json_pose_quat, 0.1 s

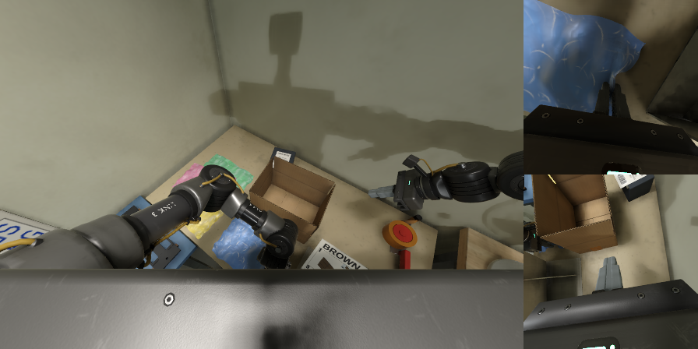R 388 -364 278, 29 50 -82, 87 -50 0, 0. L 206 -40 16, 0 0 -100, -56 -83 0, 7. Base. Head 0 56. Camera 121 0 784, 56 0 -83, 0 -100 0
{"right": {"position": [0.388, -0.364, 0.278], "rotation": [0.151, -0.825, -0.476, -0.263], "gripper": 0.000}, "left": {"position": [0.206, -0.040, 0.016], "rotation": [0.001, -0.957, 0.290, 0.001], "gripper": 0.007}, "base": [0.000, 0.000, 0.000], "head": [0.001, 0.977]}

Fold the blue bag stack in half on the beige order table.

{"left": {"position": [0.207, -0.039, 0.016], "rotation": [0.000, -0.957, 0.290, 0.001]}, "head": [0.004, 0.978]}
